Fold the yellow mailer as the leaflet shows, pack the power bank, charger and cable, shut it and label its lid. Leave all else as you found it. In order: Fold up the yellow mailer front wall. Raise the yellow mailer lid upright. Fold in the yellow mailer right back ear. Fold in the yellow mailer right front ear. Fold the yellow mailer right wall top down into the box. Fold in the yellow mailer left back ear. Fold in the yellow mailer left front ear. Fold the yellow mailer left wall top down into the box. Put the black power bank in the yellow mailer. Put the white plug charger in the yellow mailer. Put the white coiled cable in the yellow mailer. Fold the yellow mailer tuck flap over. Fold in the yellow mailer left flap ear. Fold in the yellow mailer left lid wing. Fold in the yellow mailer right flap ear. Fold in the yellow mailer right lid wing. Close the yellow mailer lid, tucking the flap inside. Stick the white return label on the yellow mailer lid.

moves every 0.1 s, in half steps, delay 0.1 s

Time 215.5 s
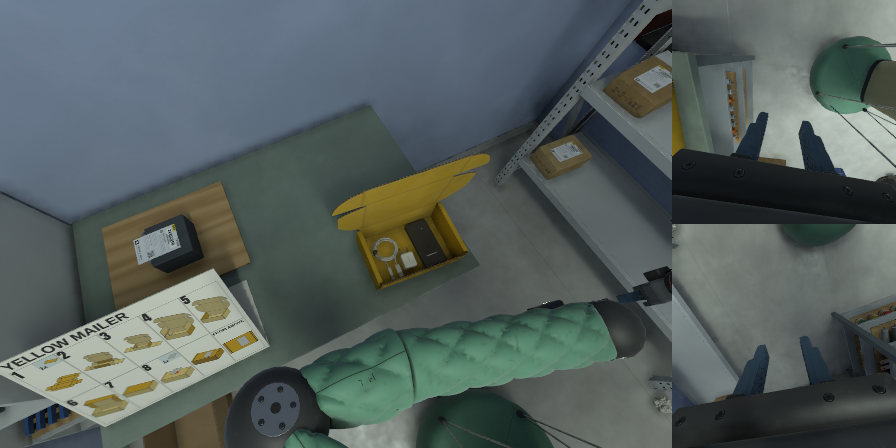C567 R681706287500600498404500472040e800625253 L600682261500600501529500404040e482601229

R456486527480514511500 L466462542
R450484535477516512500 L460454548
R448482539475518513500 L456450551502498501500
R444480539475520513500 L455446553
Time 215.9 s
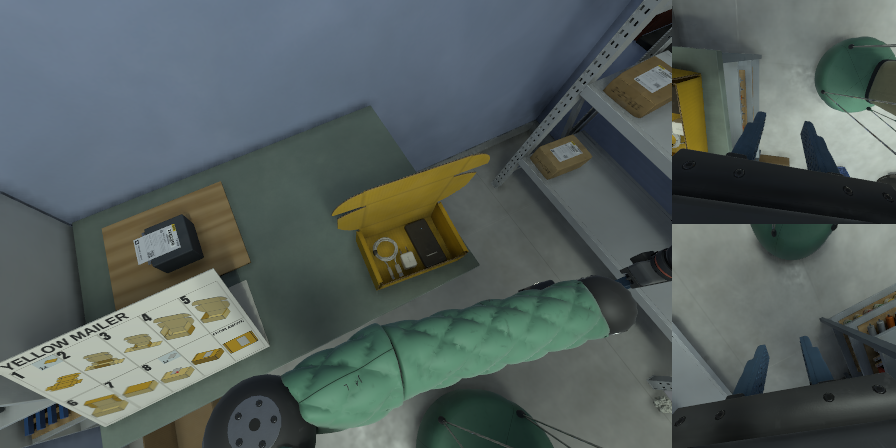C567 R672703293492598484402489483040e794633256 L593674270500600501530501404045e478595226

R445478537477520514503e447562521 L455450553e486462492
R444478539477520514500 L456448555503498499500
R445480537474518515495 L459448554
R443480541474518515500 L457448553502498501500
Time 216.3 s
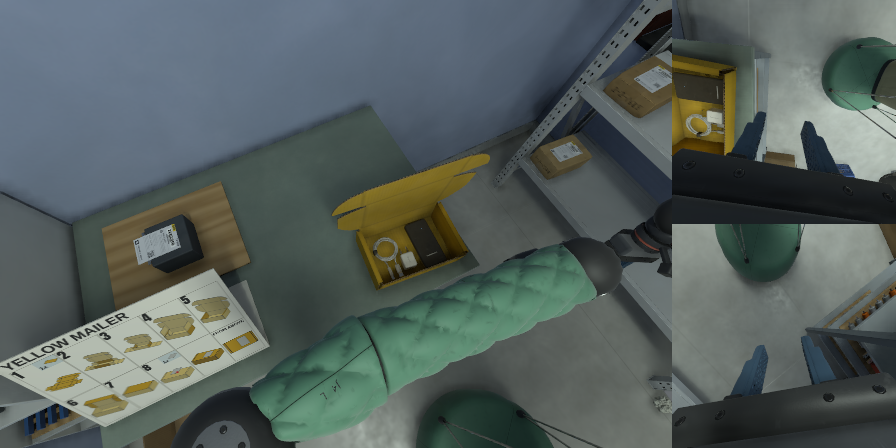C567 R660700301479592468402478500043e785644260 L584664282500600502531502405045e474587223

R444482539475520513500 L455450553502498501504
R445480542475520513500 L454448552e498468499
R445478542477520514500 L456448551502500501500
R443478541477520514500 L459450550504498502500
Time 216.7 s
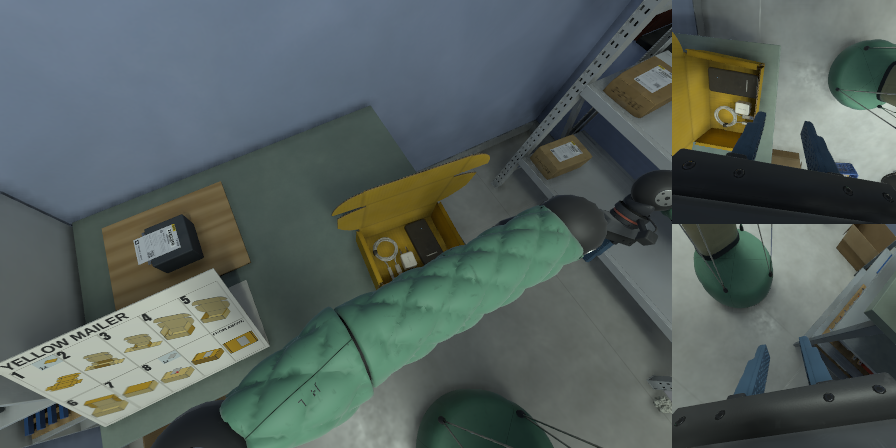C567 R648696311464582455407470519038e774654264 L574653294500600503532503405049e472580221

R442476538477518514500 L459452550
R443478536476518516503 L456454551502498501500
R444476539476520516500 L455452553e504480506
R446478540475520513500e429532513 L455450554504498502500
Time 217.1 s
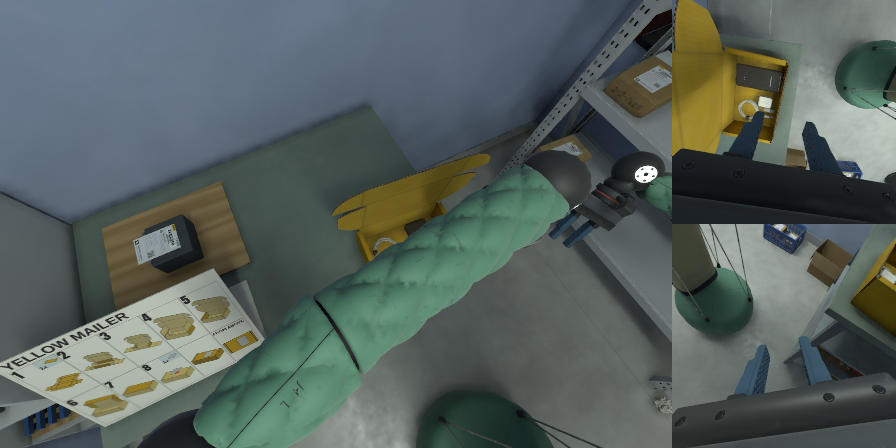C567 R636691320450568447414466538039e762662268 L565643305499600504533504406049e471575220

R445478542475520513495 L456450555504498502504
R444482539475520513500 L458460556e513490516
R444474543477520514500 L458460562
R443478541477520514500e430532515 L457474564
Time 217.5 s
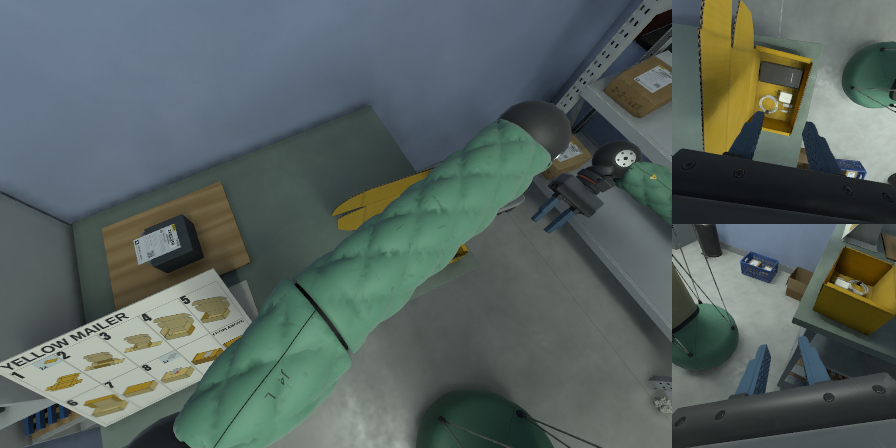C567 R624687329436552444424467556036e749667270 L556633318498600505534506406050e472570221

R440478542474520515500 L458484567e523500527
R438476543474520515500 L460486572
R439476541477520514500 L465486572502498501504
R434478537477520514500 L468494569
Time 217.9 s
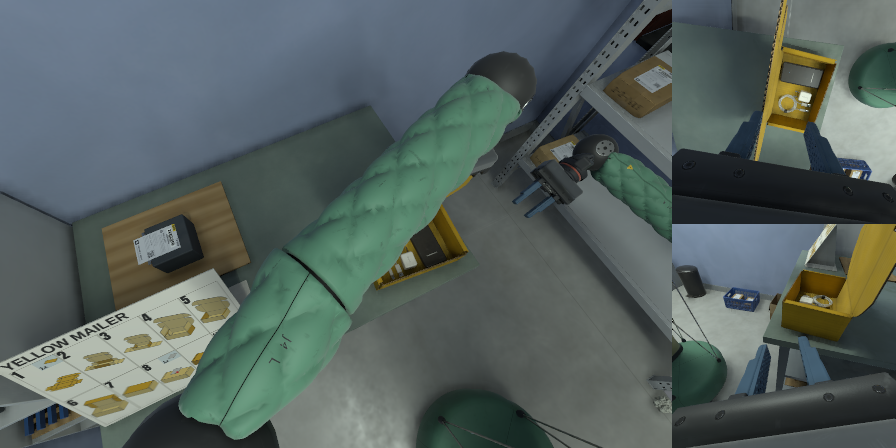C567 R612683339423534445436472572036e737674272 L547630333498600505534506406053e476568226

R433482534477520514500 L471498562e535506539
R430486535475520513500 L477498547
R428490534475520513500 L482496536
R430492531477518514500 L490498518
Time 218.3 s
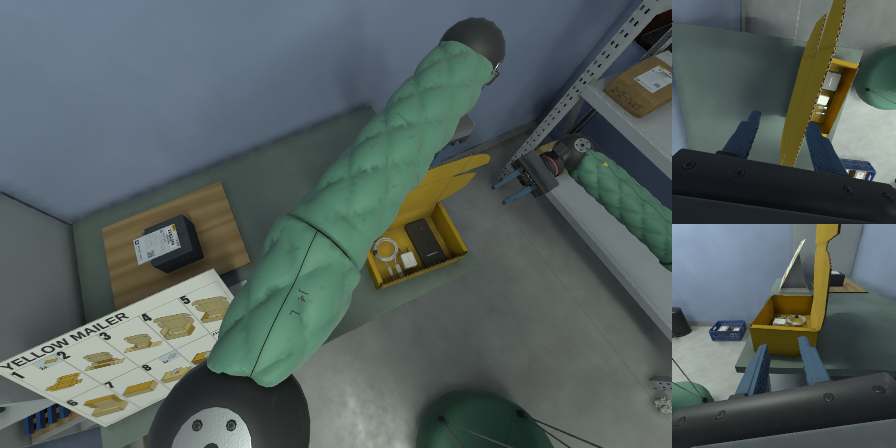C567 R597679348414516452450482585036e723679272 L541629347498600505535506406057e481568232

R434494526479518513500 L497496503502500501504
R448492519483514510500 L500496496
R462492512489510506500e446502498
R480496506494508504500
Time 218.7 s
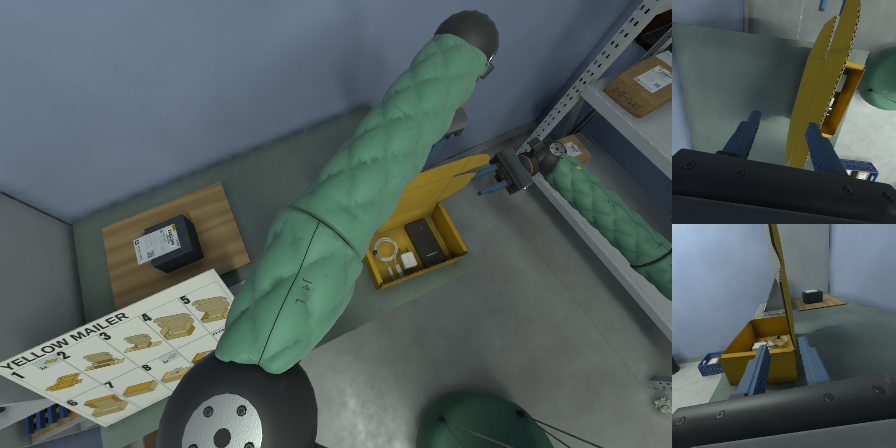C567 R584678354408501461461492592036e710683271 L539629350498600506535506406060e482568233

L501498498500500500497
hold
hold
hold
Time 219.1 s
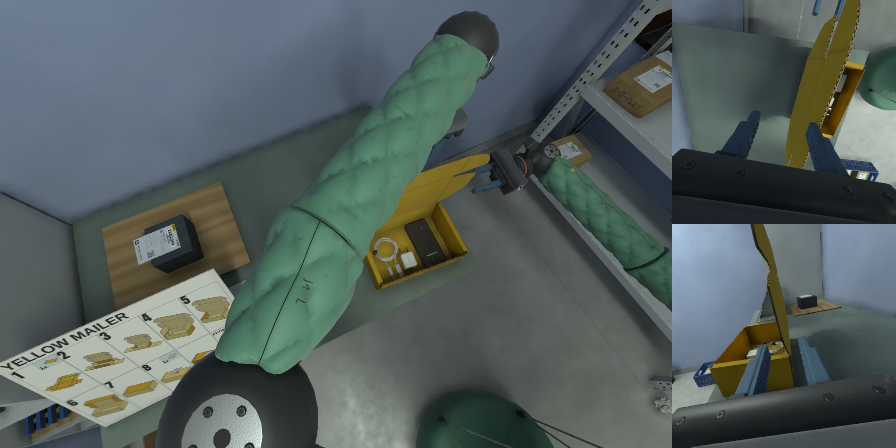C567 R581678355407498465465494593036e707683270 L539629350498600506535506406058e482568233

L500496496
hold
hold
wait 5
R492496494500500500503 L502498496
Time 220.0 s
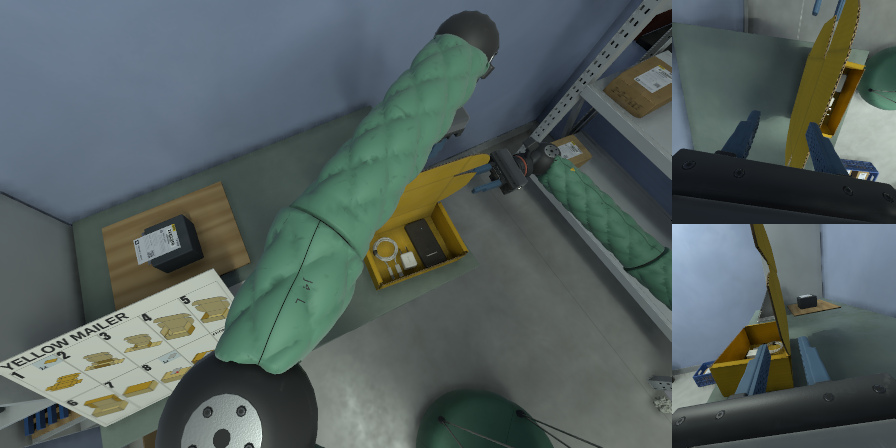C567 R581678355406499465465494593036e707683270 L539629350498600506535506406058e482568233

R482494490500500500496 L502502496
R471496485 L502506496
R464496482503500499494 L500508496
R458496482 L502508496
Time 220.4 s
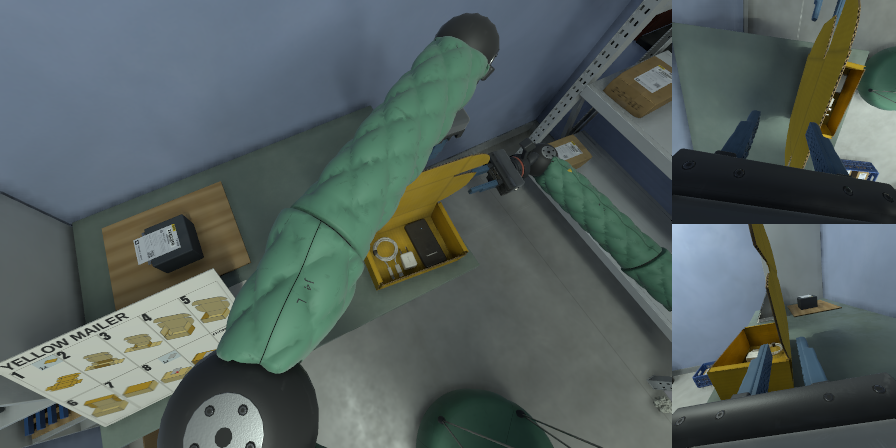C567 R578678354406499465465494593032e705684270 L540630349498600506535506406058e482568233

R458496482500500500497 L502510496
R456496481 L504510495
R455496483500500500497 L504510495
R456496481 L503510497
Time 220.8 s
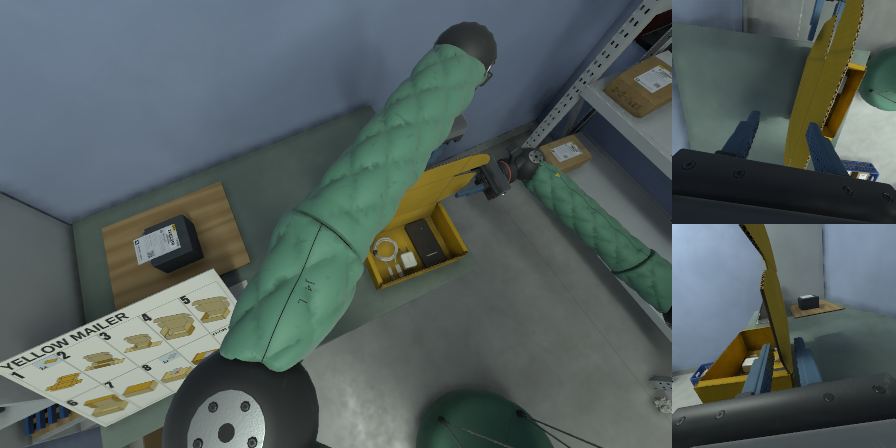C567 R569678350407499465465494593026e701684270 L540633349498600506535506406058e482570233

R461498483 L503512497
R471496487 L504510495
R481496489502500501486 L504510495502500501500
R490496493 L504510495
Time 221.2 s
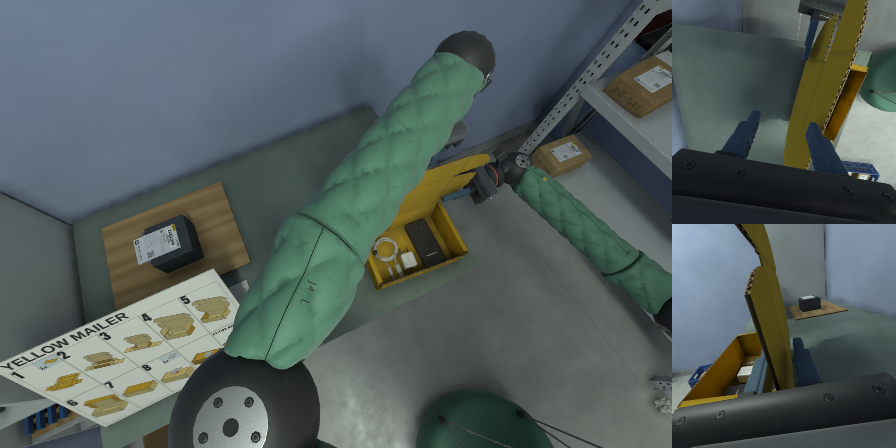C567 R561678347407499464464494593023e696685269 L541636349498600506535506406058e483571234

R497498497500500500491 L503510497
L503508497
L505508498
L505506498
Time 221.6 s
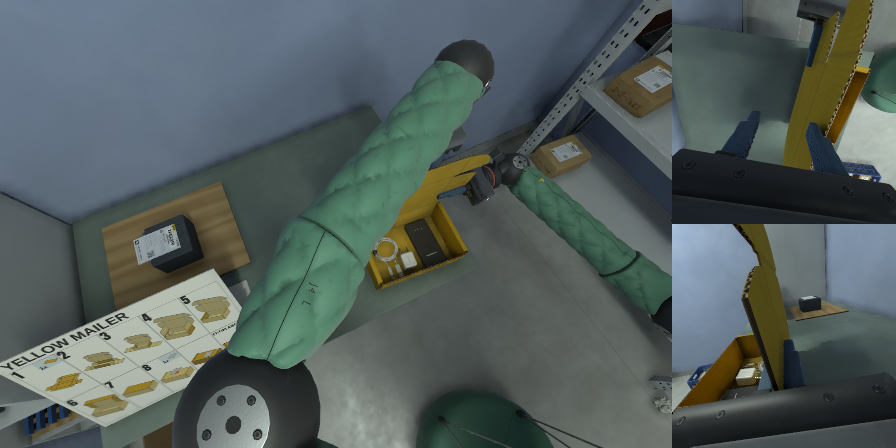C567 R559678347407499464464493593003e695685269 L542639349498600507535507406058e483573234

L504504495
L507500483
L511498470
L511498464e492504492
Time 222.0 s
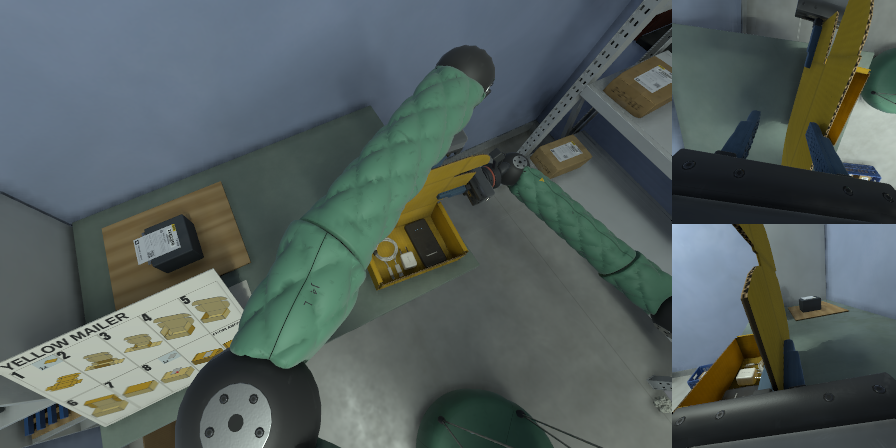C567 R559678347407499464464493593003e695685269 L543640348498600507535507406058e482574233

L511502464
L511508464
L511516464
L510522467
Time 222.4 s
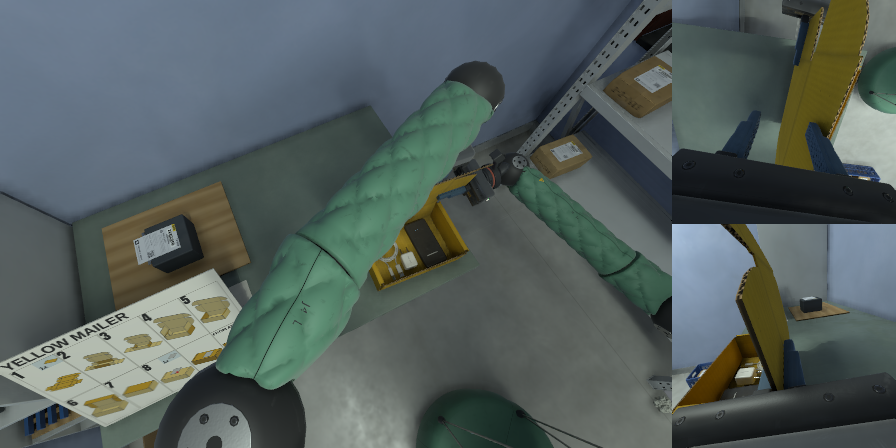C567 R559678346407499463464491593003e694685269 L545641341497600508535508407057e479573230

R501496503 L508526471
L504520480
hold
hold
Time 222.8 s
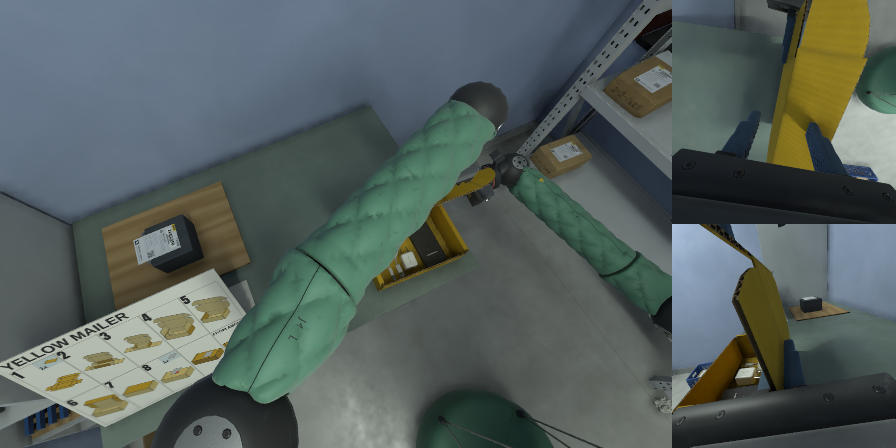C567 R559678346407499463464491593003e694685269 L547645336498600507535507407057e478576228

hold
L500514489
L502528486
L502536486e508522508
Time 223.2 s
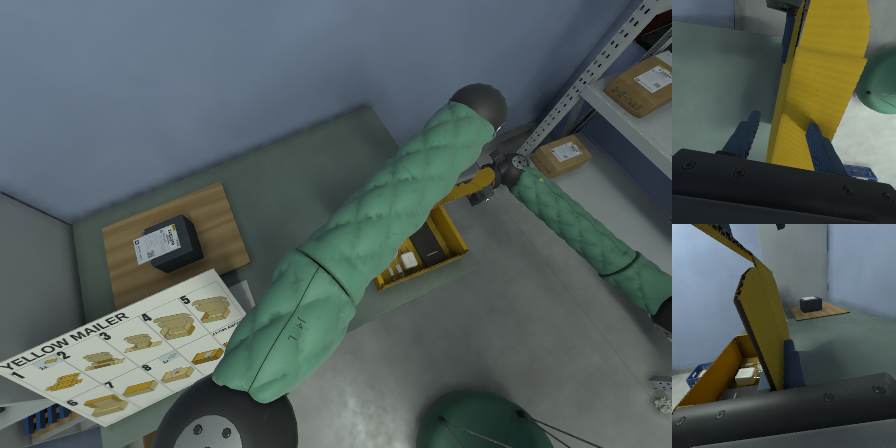C567 R559678346407499464464491593003e694685269 L547646336498600507535507407057e477576228

L502538490
L499538497
L497538503
L496534509
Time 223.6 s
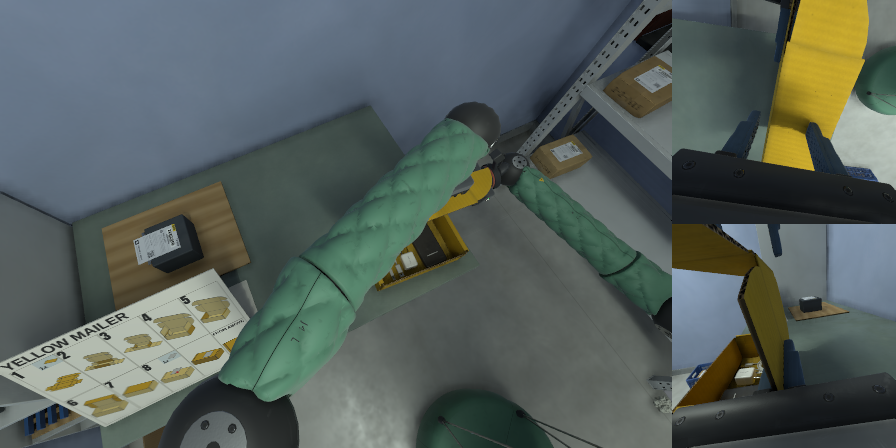C567 R559678346407499464464492593003e694684269 L548654334498600507535507407058e477580228

L494534513500500500482
L496534509
L497530503502500501464e512520512
L497520503
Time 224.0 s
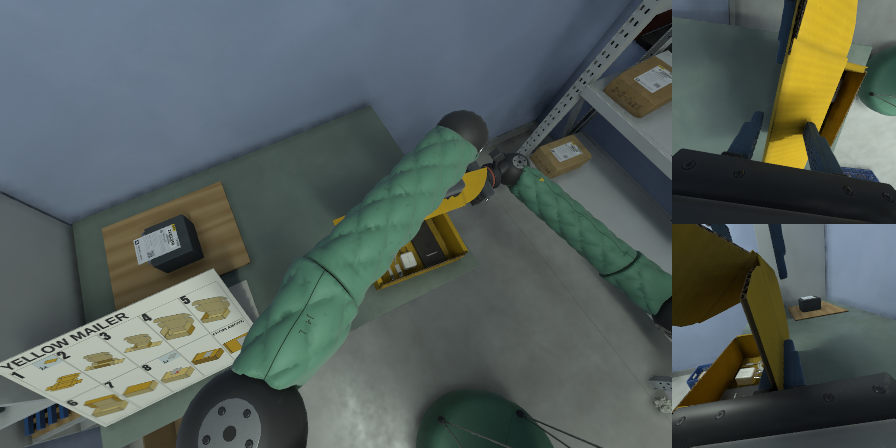C567 R559678347406499465465494593003e694684269 L547661337498600506535506406040e479584229

L497516501500500500490
L498512506500500500487
L498508506500500500492
L498506504
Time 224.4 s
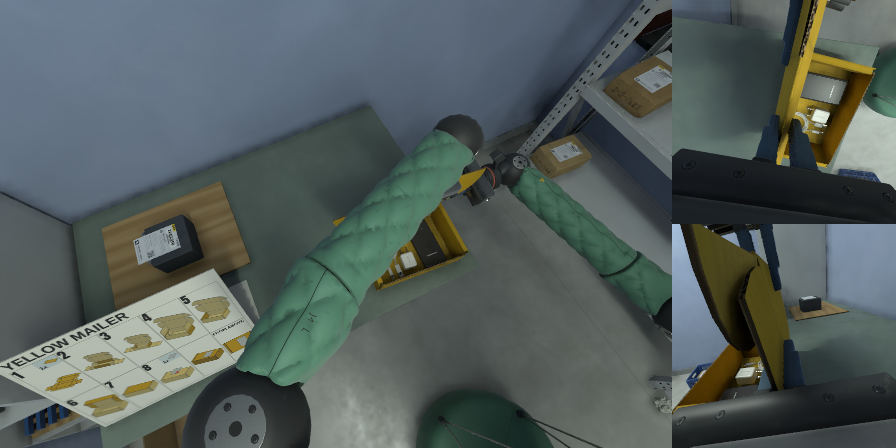C567 R559678346407499464464492593003e694684269 L546663338498600507535507407013e479584230

L498506504
hold
hold
hold
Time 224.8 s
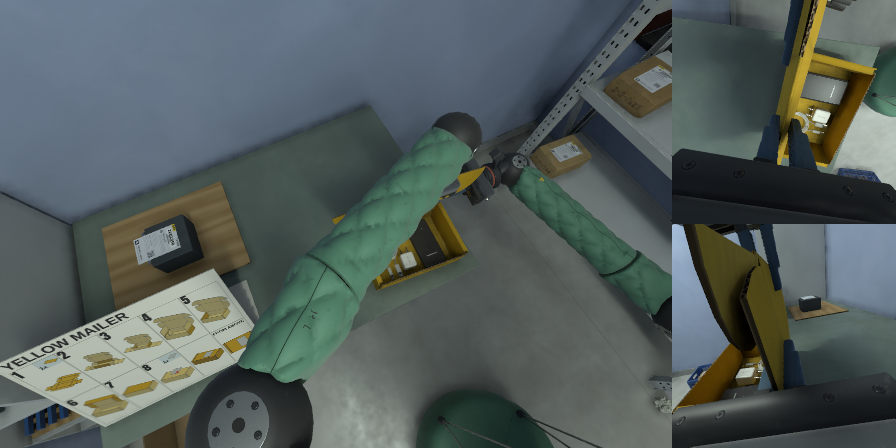C567 R559678347407499464464493593003e694684270 L546663339499600506535506406012e480585230

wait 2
L502504496502500501515
L503500493502500501528
L505482489
L503460488502500501527
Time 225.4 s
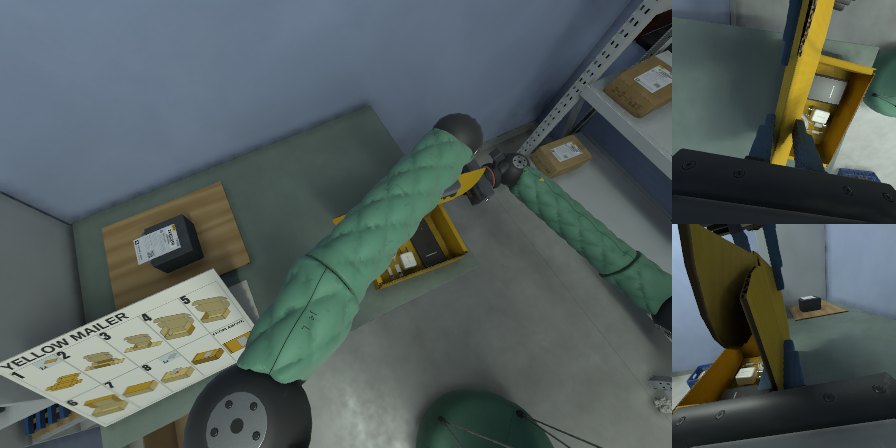C567 R559678347407499464464493593003e694684269 L546663338498600507535507406033e480585230

L500448491
R502498496500500500514 L499448493e502478505
Re483500508 L502452494
R503496499500500500522 L502456494
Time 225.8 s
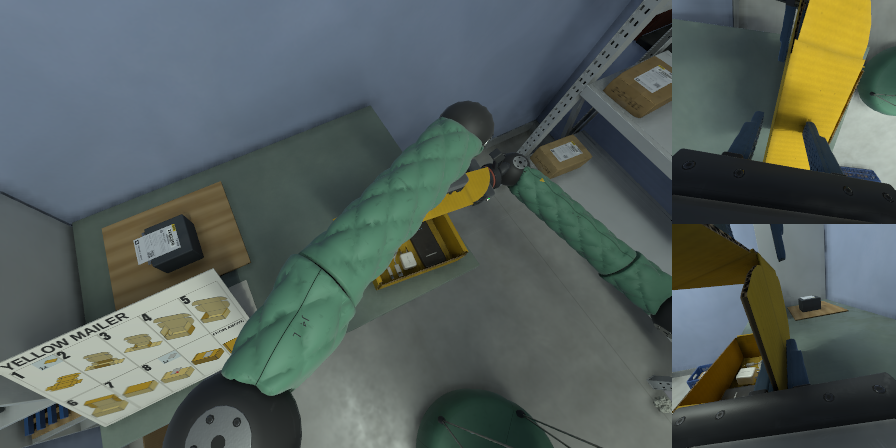C567 R559678347407499464465494593016e695685269 L546653337498600508535508406050e478580228

R510492502 L490466493
R518498503 L476484490498500499504
R527496507 L460482491
R533496510 L449480491500500500506
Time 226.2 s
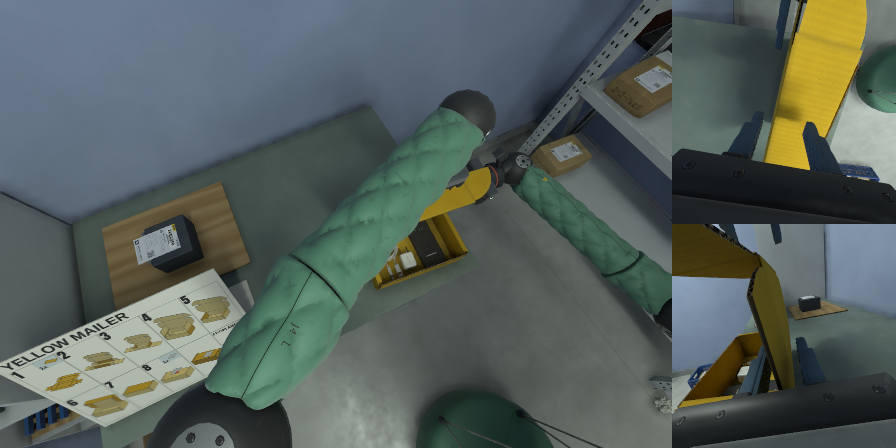C567 R562678348407499464465494593030e696685269 L543648335498600507534507406050e476576226

R543498512 L439480491
R553496514500500500504 L435482489
R558496517 L434484487
R559494515502498501500 L434484487e484498478
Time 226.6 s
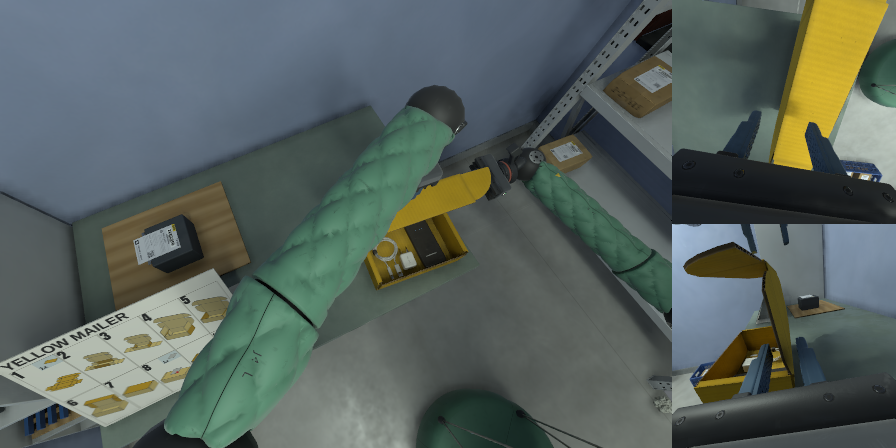C567 R571678351406499465465494593034e702684270 L530644334498600507534507406056e471575220

R552492512509500504500 L430486489
R537486505518500508500 L434486491500500500505
R523482497528500510500 L437488490
R518478495534500512500 L432488490
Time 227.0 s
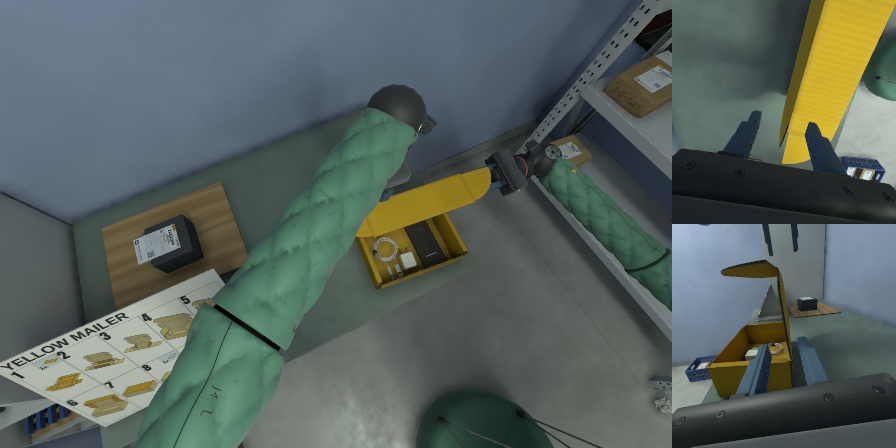C567 R581676353407499464465484592034e708684269 L516641332499600507534507406056e466574213

R515478491534500512500 L435490489e492500488
R513478490534500512500 L444490489499500502497
R512478488534500512500 L456490490
R510478487534498512504 L468492493
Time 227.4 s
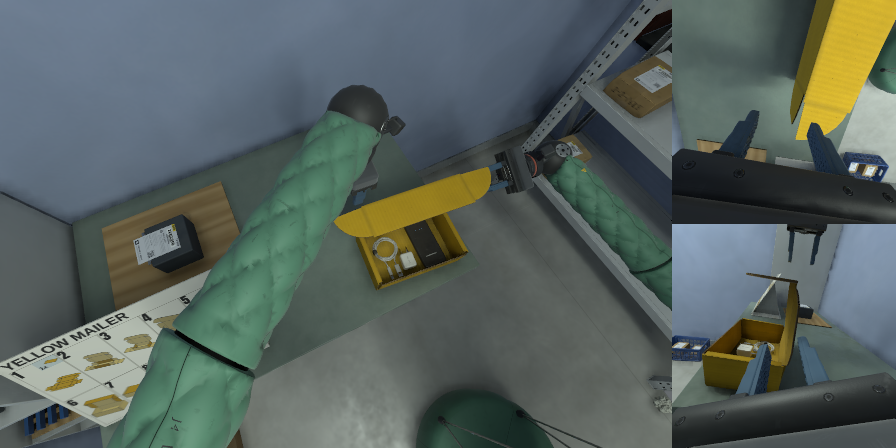C567 R584672351407499464468457585034e710684268 L502640330498600507534507406059e463573207

R510478487534498512500 L482494497
R510476487534500512500
R510476487534500512500e485508494
R510476487533500514500
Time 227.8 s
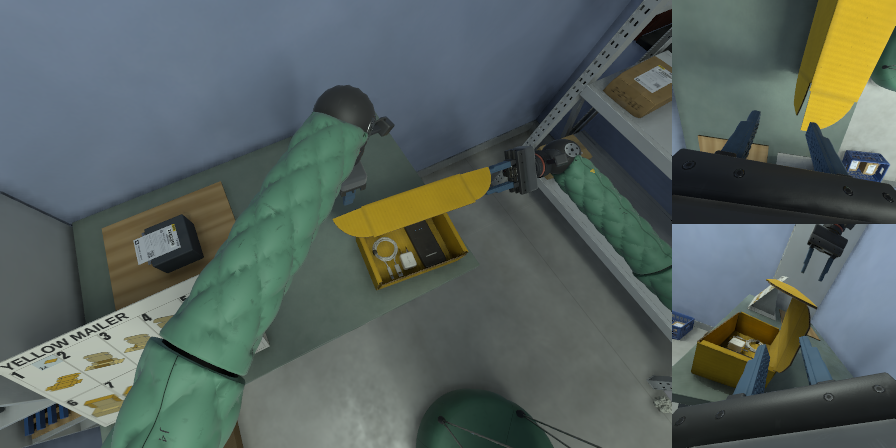C567 R586667349407500464473435571038e711686266 L499640329498600506534507406058e462573205

R510478487533500514500
R510476487534500512500
R509474489534500512500
R509476489534500512500
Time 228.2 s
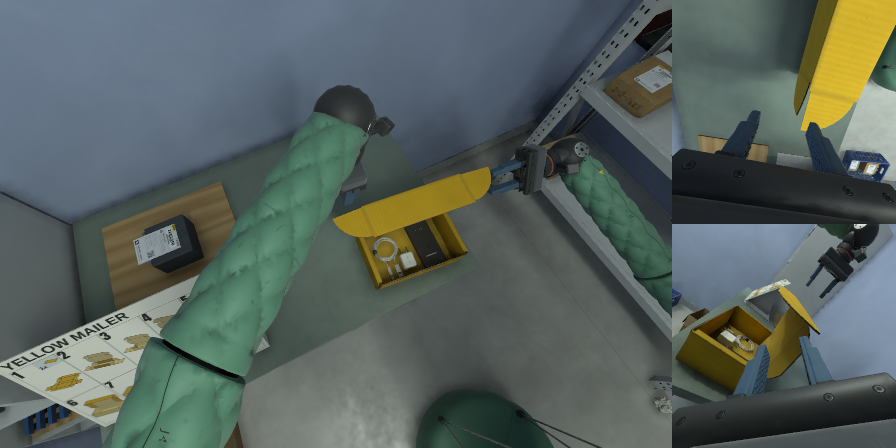C567 R588663346407500464480417552038e710688263 L499640329498600506534507406058e462573205

R508476486534500512500
R510476487534500512500
R510474487534498512500
R510476487534498512504
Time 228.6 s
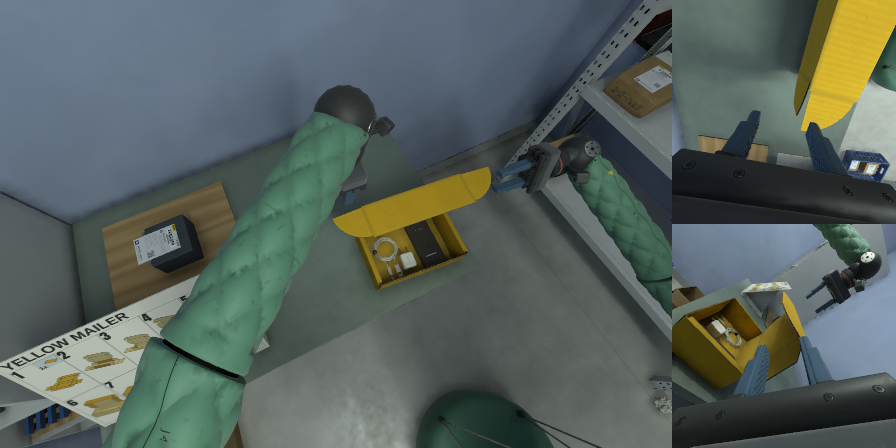C567 R589658344407500464488405529038e711689261 L499640329498600506534507406058e462573205

R510478487532500512500
R509480489528500512500
R508482492522500510500
R505486493517500507497
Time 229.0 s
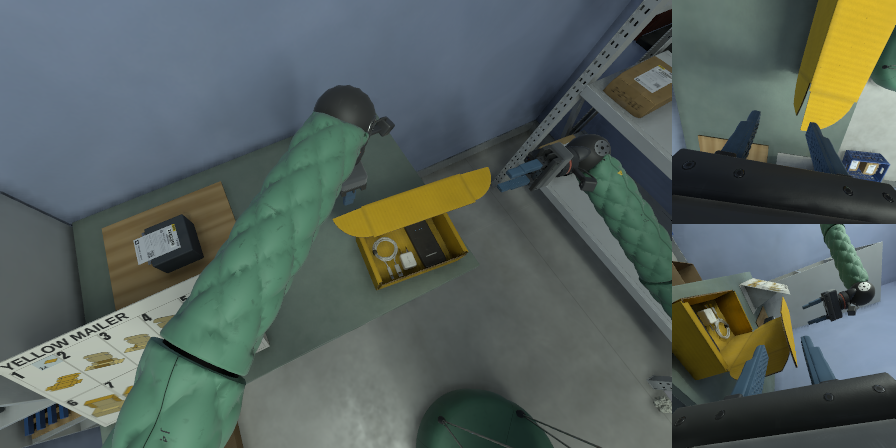C567 R591654341407500464497400508042e711689260 L499640329498600506534507406058e462573205

R504492495510500502500
hold
hold
hold
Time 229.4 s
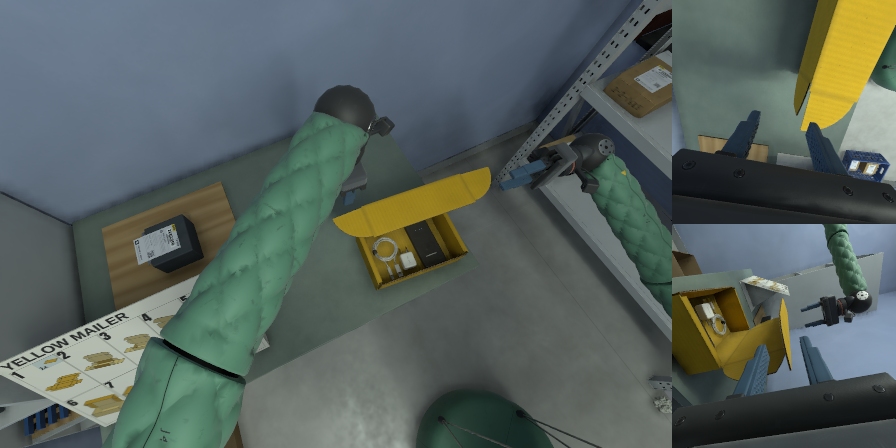C567 R592653341407501464498400501039e711690260 L499640329498600506534507406058e462573205

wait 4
R503498499 L503496497
hold
L503496499
R503496497
hold
R501498498
R491498496
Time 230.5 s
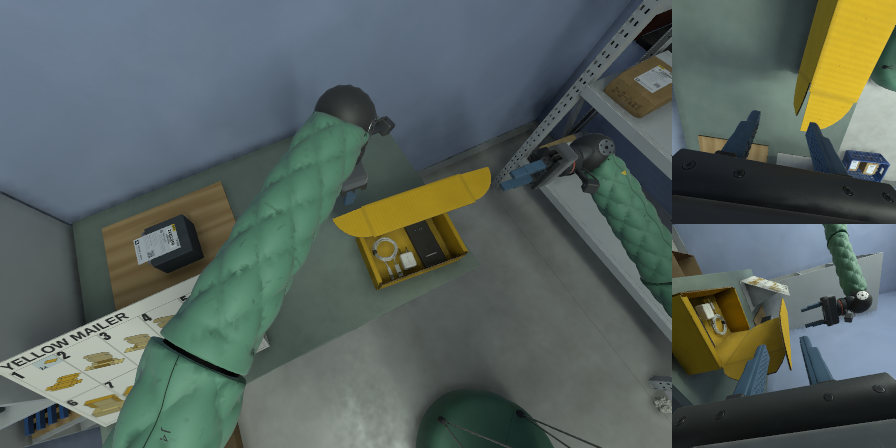C567 R592653341407501464498400502039e712690260 L499639329498600506534507406058e462573205

R482498492501500503497
R471496487504500502507
R461496485504500502505
R455496483
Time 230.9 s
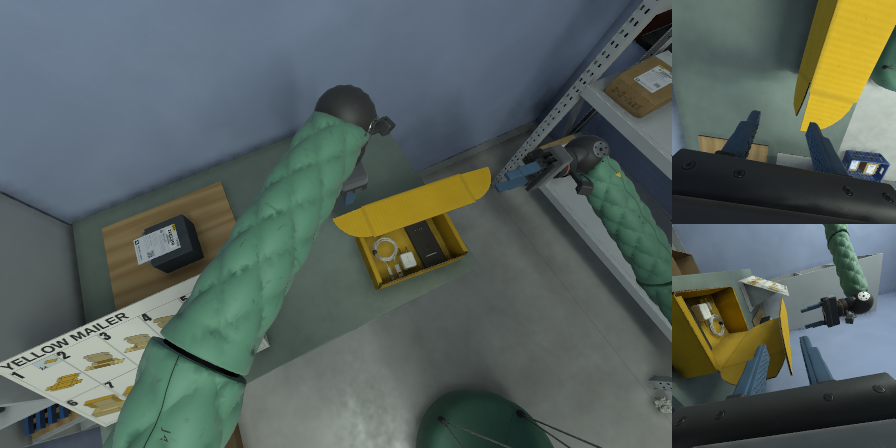C567 R588653340407501464499400501039e709690259 L499639329498600506534507406058e462573205

R453500482502502501504e456504501
R452500479
R452498479502500501496
R456498481
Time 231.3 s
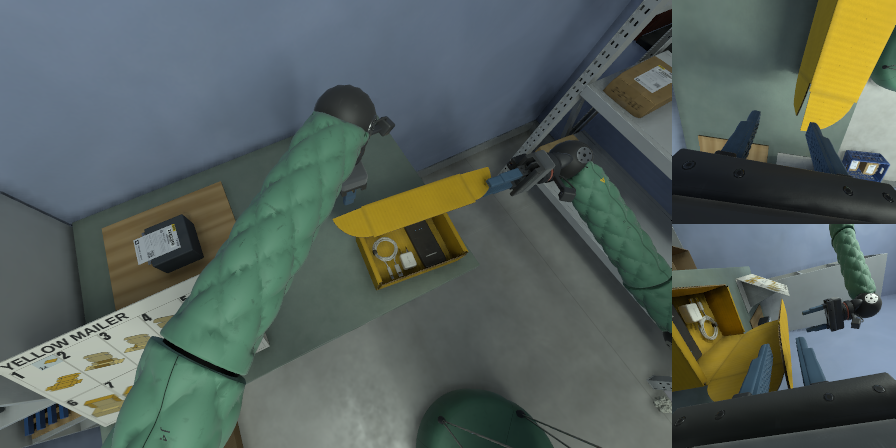C567 R578653336407501464500400499030e702691258 L499639329498600506534507406058e462573205

R461498485
R469498486
R478496490
R490496493
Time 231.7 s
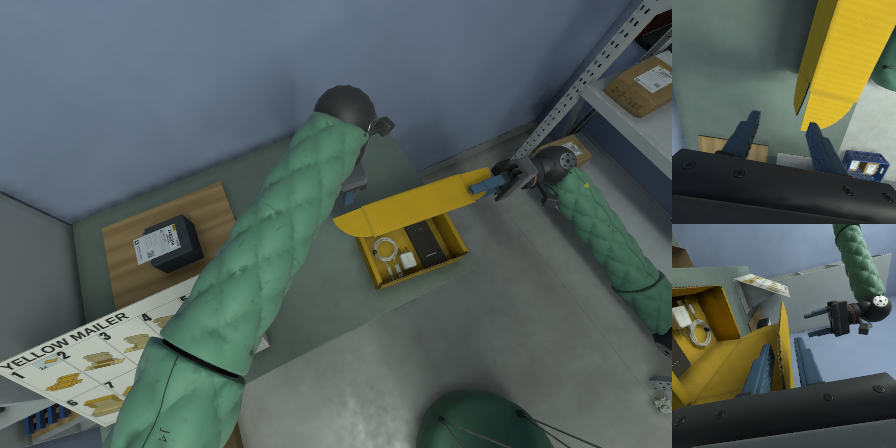C567 R568654333407501464500400499026e697692258 L499640329498600506534507406058e462573205

R499496497500500500503
hold
R503498499500500500480
R503498499
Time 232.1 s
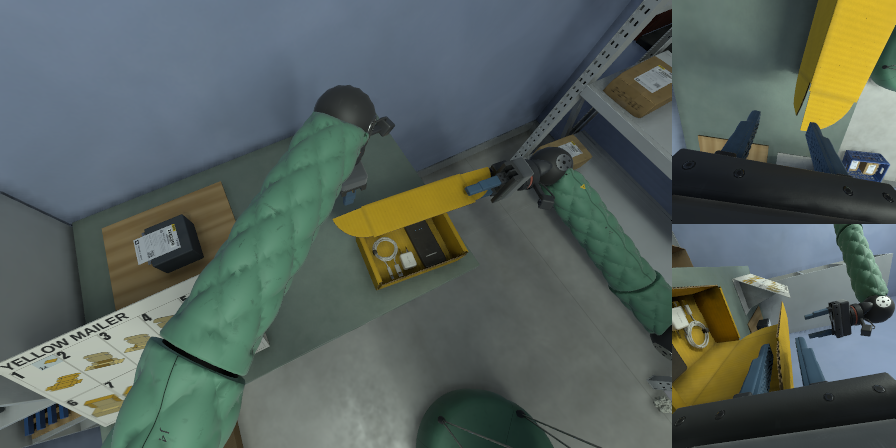C567 R567653332407501464500400499029e696692258 L499639329498600507534507406058e462573205

hold
hold
R503496499500500500491
hold
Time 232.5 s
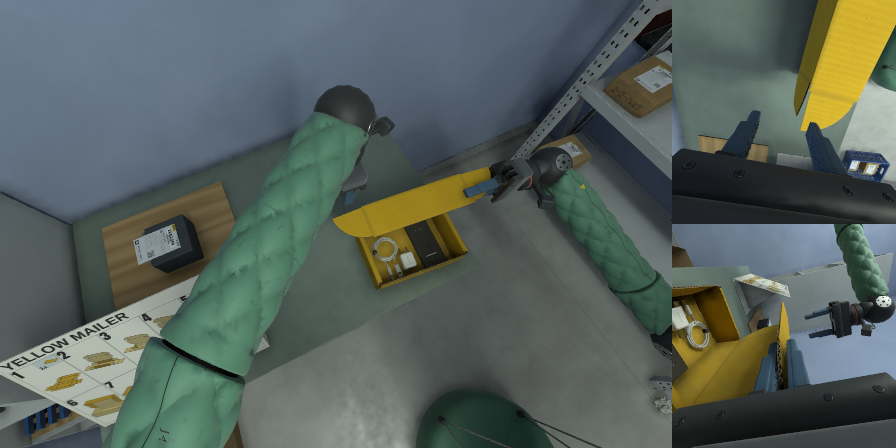C567 R567654332407501464500400499009e696692258 L499640329498600507534507406058e462573205

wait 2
R503496497
R505492493490500498500
R507488490479500493500
R507486488475500491500
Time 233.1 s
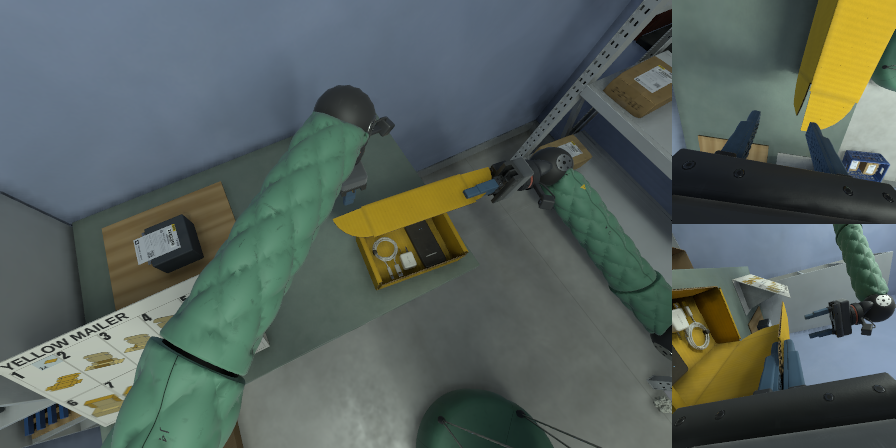C567 R567653332407501464499400502002e697692258 L499640329498600506534507406058e462573205

R507486488474500491500e496498505
R507486490474500491500
R507486490474500491500
R507488490474500491500
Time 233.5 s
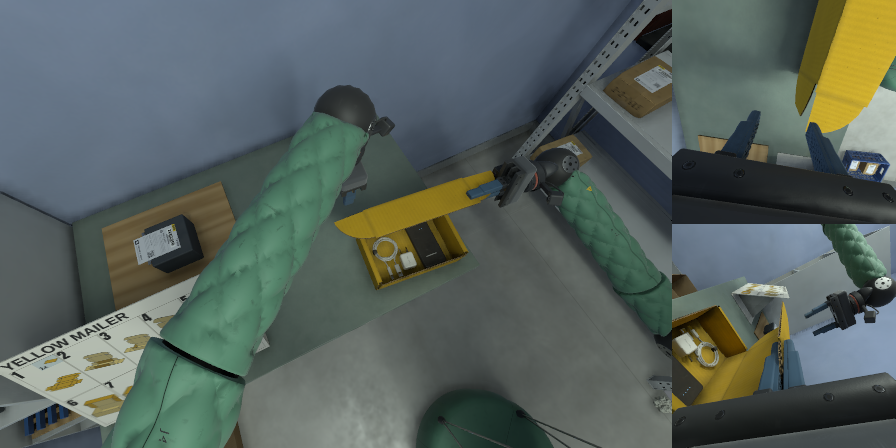C567 R568651330407500464491403521002e698692258 L499639329498600507534507406058e462573205

R507488490474500491500
R506488492474500491500
R505488493474500491500
R503488497472500490500
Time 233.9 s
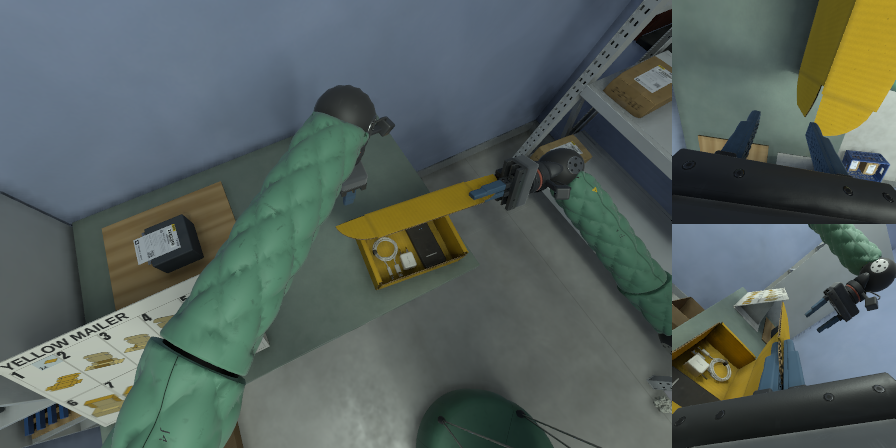C567 R568648328407500464485409539002e701691259 L499640329498600507534507406058e462573205

R502488501470500489500
R500486504468500488500
R499486508464500487500
R498486510464500487500
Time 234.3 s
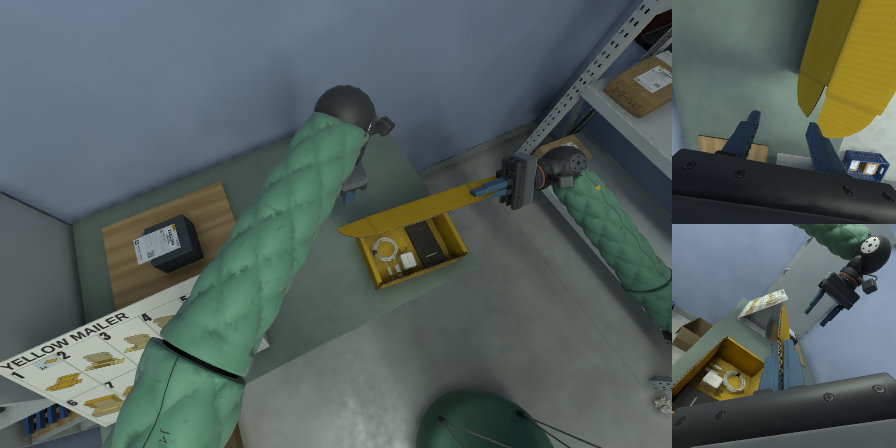C567 R568646328407500464478421558002e702690261 L499639329498600507534507406058e462573205

R500486511464500487500e487488520
R500488511464500487500
R500488511466500488500
R499492506477500492500
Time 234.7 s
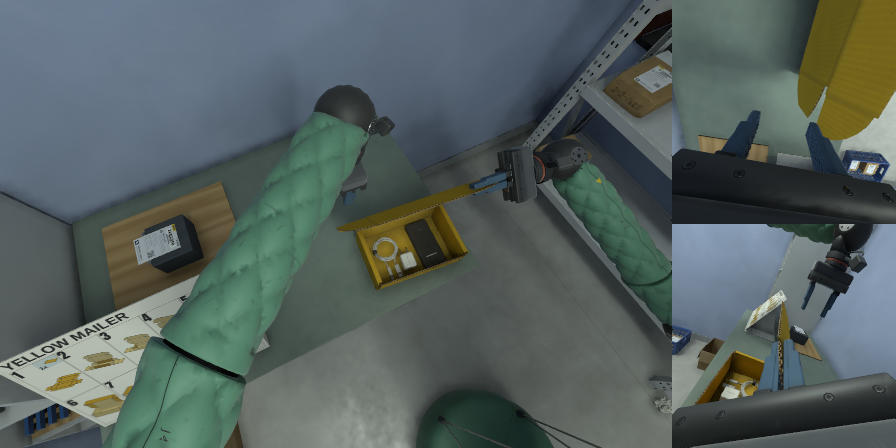C567 R567643331407499464471441576002e702688264 L499640329498600506534507406058e462573205

hold
hold
hold
L504496495506500501500
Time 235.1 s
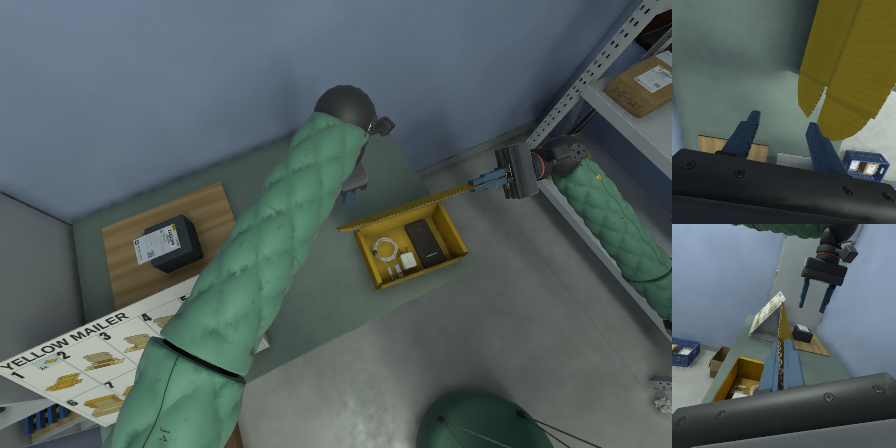C567 R566643332407499464470450581002e702687266 L499640329498600506534507406058e462573205

L504496491514500504500
L504496486518500508500
L505496485522500510500
R503498499 L505496485525500509500
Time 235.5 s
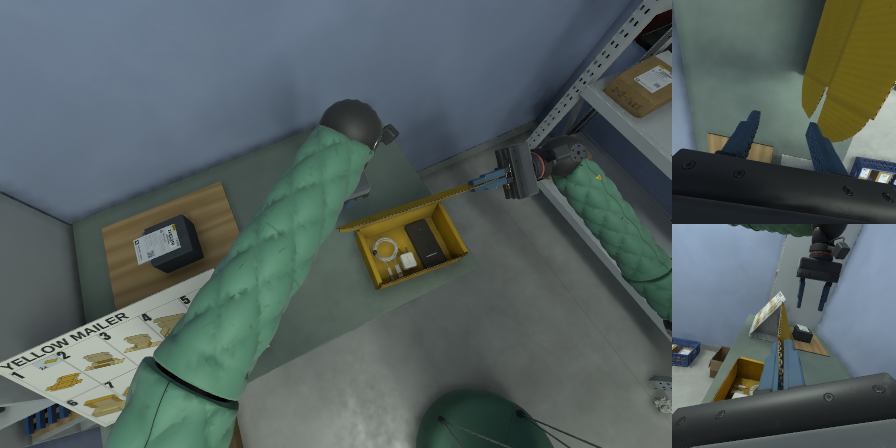C567 R567643332407499464470450581002e702687266 L499639327494598517534518408058e459573200

L505496485526500509500e488506468
L503498484528500510500
L505498485528500510503
L506500485526502509500
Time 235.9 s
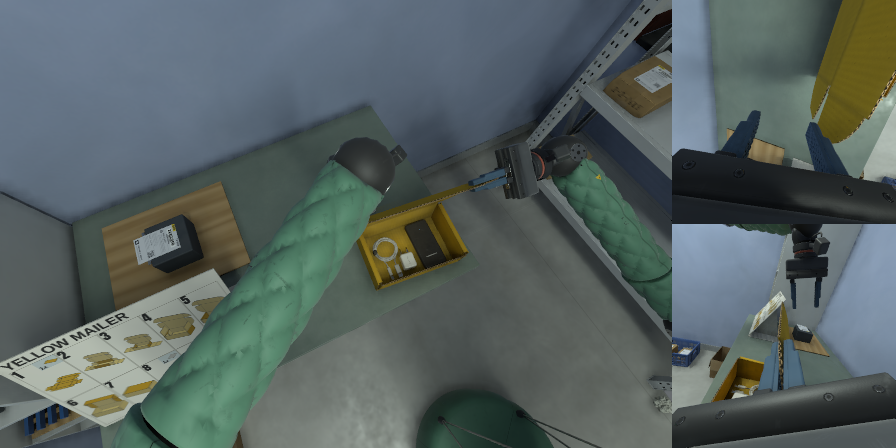C567 R566643332407499464470450581002e702687266 L499639324487592536532538413058e455574191

L506502487523502508500
L504510491513500506495
L502514494
L506516487500500500500
